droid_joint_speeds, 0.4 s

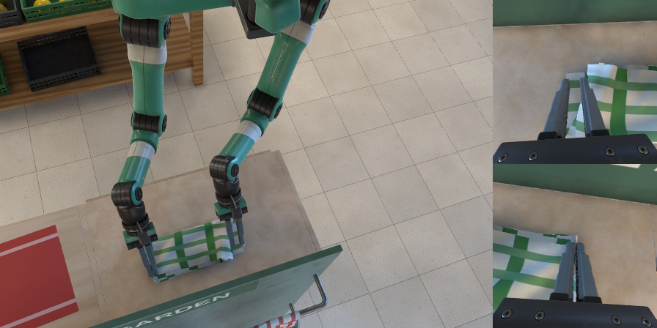R joints 23 10 93 -159 68 -31, 454 -311 1163, 65 7 -76, 11 -99 0, 3. L joints -43 26 74 154 75 52, 431 -65 1167, 59 4 -81, 11 -99 3, 16. Torso joints 621. Base. Camera 810 -250 2488, -41 19 -89, 27 96 8

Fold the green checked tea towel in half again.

[0.00, 0.00, 0.00, 0.00, 0.00, 0.00, 1.00, 0.02, 0.00, -0.05, 0.03, -0.07, 0.02, 0.62, 0.000, 0.000, 0.000, 0.000]
